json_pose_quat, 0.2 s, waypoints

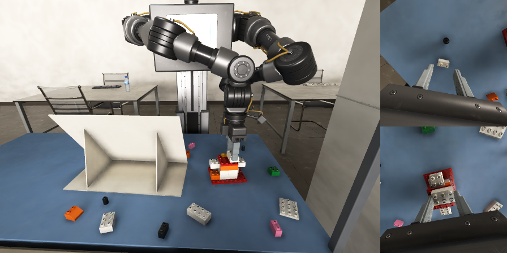R 451 127 103, 0 0 -100, 100 5 0, 46. L 221 182 66, 1 -1 -100, 70 -71 1, 47. Base. Camera 996 -26 436, -92 1 -38, 2 100 -2
{"right": {"position": [0.451, 0.127, 0.103], "rotation": [0.001, -0.691, -0.723, 0.000], "gripper": 0.046}, "left": {"position": [0.221, 0.182, 0.066], "rotation": [0.004, 0.925, 0.381, 0.002], "gripper": 0.047}, "base": [0.000, 0.000, 0.000]}

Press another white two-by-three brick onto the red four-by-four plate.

{"right": {"position": [0.451, 0.127, 0.102], "gripper": 0.036}}
